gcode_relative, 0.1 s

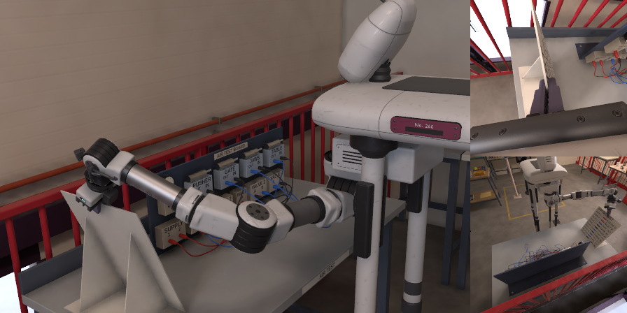R 716 434 322, 58 -30 -76, 1 -93 37, 3. Base. Camera -363 1198 824, 61 -74 -29, -78 -62 -4

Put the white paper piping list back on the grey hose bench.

G91 G1 X-0.7 Y-1.4 Z3.7 A0.0 B0.0 C0.0 S0.0
